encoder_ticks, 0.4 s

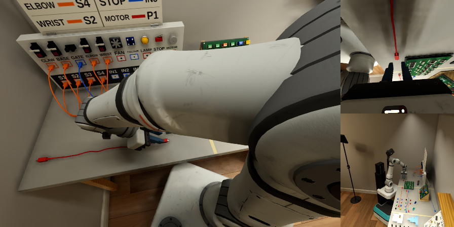R joints -85 8 122 -22 82 153, 167 285 50, 32 -52 -79, 85 52 1, 22. Torso joints 278. Base. Head 21 56. Camera -10 175 498, 52 20 -83, 36 -93 0
1082,2144,3437,1801,2977,3790,22,278,0,0,2048,2286,2684

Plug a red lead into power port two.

1091,2174,3472,1795,2914,3813,22,278,0,0,2048,2285,2684
